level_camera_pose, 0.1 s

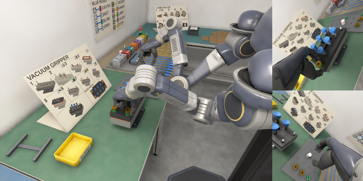R 67 418 864, -1 100 0, -98 -1 20, 32, tips 15 23 124, 24 70 125, 7 70 126, -10 40 66, -21 39 60. L -32 473 537, 0 100 0, 64 0 -77, 35, tips 14 -22 124, 24 -72 125, 6 -72 125, -10 -40 66, -21 -39 59. Base. Camera 1411, 0 57 82, 100 0 0
R517604466499600500402499520032t500500500i500500500m500500500r500500500l500500500 L492618384500600500564500423035t500500500i500500500m500500500r500500500l500500500 B500500500

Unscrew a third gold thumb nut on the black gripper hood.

R517604466500600500402499520032t499501500 L492618384500600500564500423030t501496500i500504500m500503500
